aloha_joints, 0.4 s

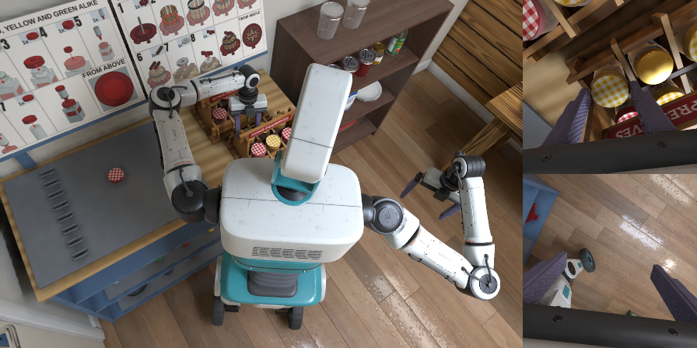R joints -60 56 82 132 -90 114 -140, 190 -484 1007, 0 0 -100, -50 -86 0, 128. L joints 94 25 -104 81 105 -83 67, 480 115 929, -17 -4 -98, 24 -97 0, 60. Torso joints 402. Base. Camera -311 116 2054, 48 -5 -88, 4 -100 8
[1.642, 0.438, -1.814, 1.414, 1.833, -1.440, 1.170, 0.47, -1.053, 0.979, 1.436, 2.308, -1.579, 1.981, -2.450, 1.00, 0.402, 0.000, 0.000, 0.000]

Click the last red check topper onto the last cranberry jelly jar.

[1.672, 0.426, -1.784, 1.353, 1.859, -1.501, 1.129, 0.47, -1.053, 0.978, 1.436, 2.309, -1.579, 1.981, -2.450, 1.00, 0.401, 0.000, 0.000, 0.000]
